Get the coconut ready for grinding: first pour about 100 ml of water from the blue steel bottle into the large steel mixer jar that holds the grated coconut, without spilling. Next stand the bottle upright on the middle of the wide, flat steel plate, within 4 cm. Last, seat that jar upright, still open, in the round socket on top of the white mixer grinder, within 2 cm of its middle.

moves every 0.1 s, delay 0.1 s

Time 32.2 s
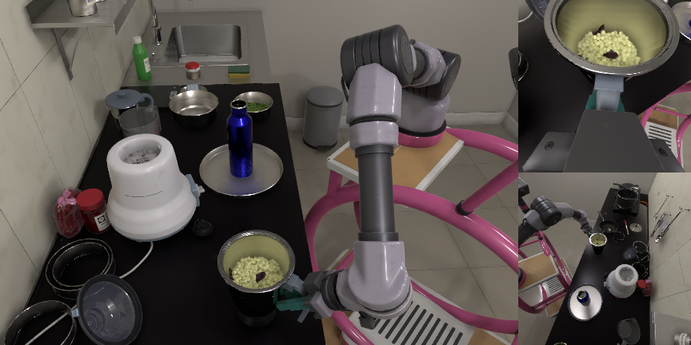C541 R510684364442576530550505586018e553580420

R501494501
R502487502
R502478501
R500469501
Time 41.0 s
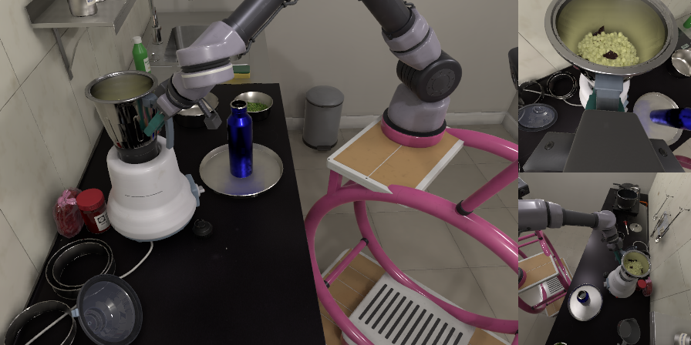C541 R439627434440576527549507587018e542545477

R503511500501499501500
R501514500501500500500
R499514502
R497512503
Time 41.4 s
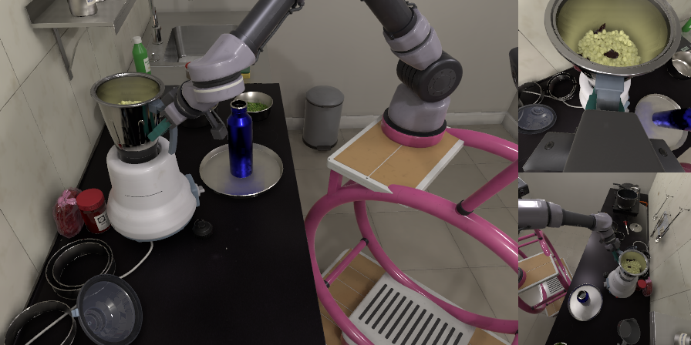C541 R440629433437573528548508587018e542545476

hold
R498507504
hold
hold
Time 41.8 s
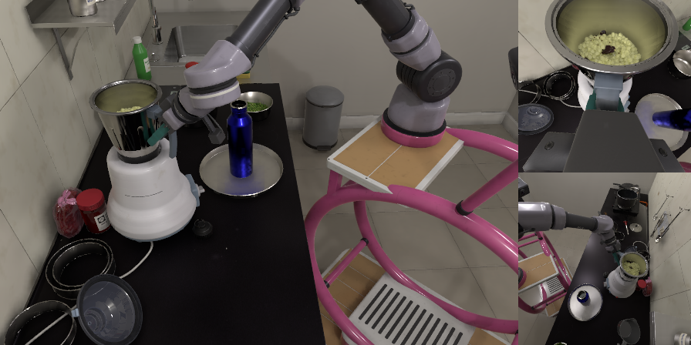C541 R439632433439574528548507588017e541547475

hold
hold
hold
hold
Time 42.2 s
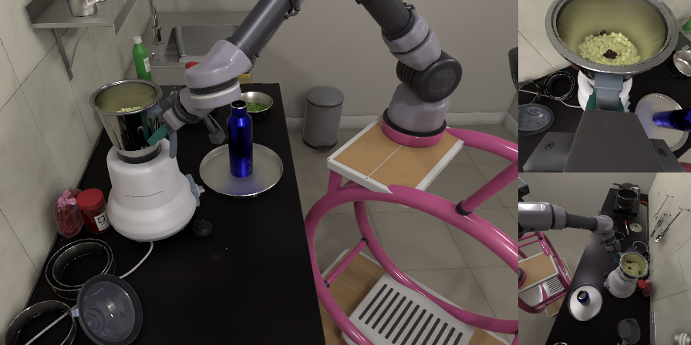C541 R439632433439574528548507588018e541547475

hold
hold
R501502501499500499533
hold
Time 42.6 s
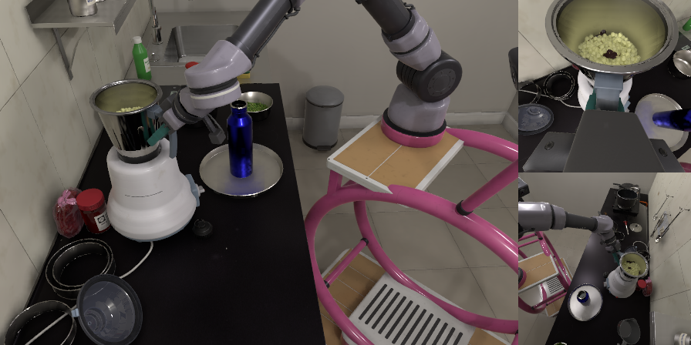C541 R439632433439574528548507588018e541547476

hold
hold
hold
hold
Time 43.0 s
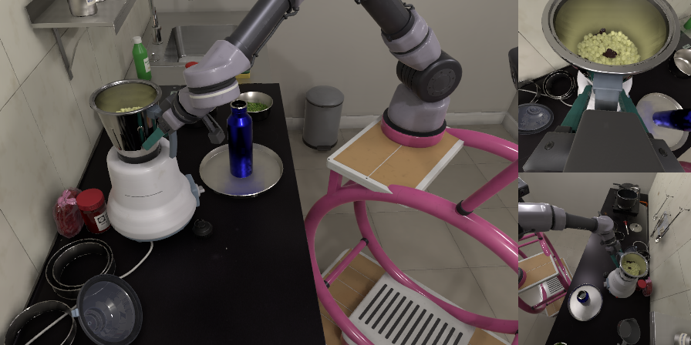C541 R439633434440575527548507588051e540547476

R504496498
R508491496
R513483493
R519476491
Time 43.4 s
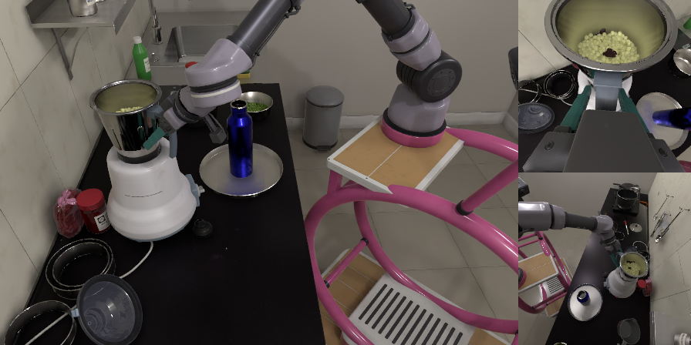C541 R441631433439575527548507587051e543545476

R523471488
R525468486
R526468486
R525470488
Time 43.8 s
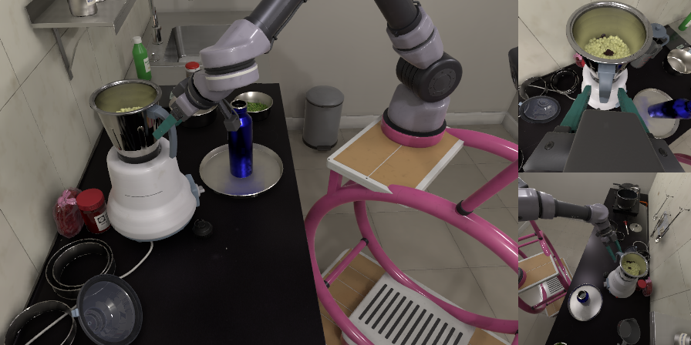C541 R451618427439575527548507588051e551538475

R521476490
R515482492
R509488496
hold
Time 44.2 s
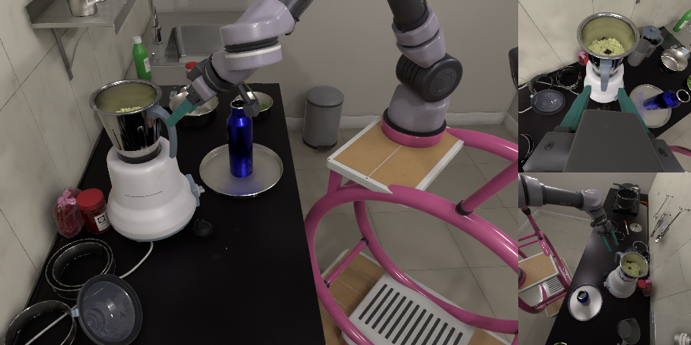C541 R458610423439575527548507588051e556535474

hold
R501499499
hold
hold
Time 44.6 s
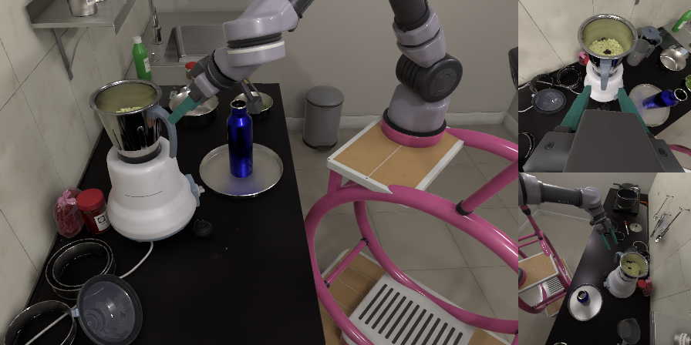C541 R459608423439575527548507588051e557535474

hold
hold
hold
hold
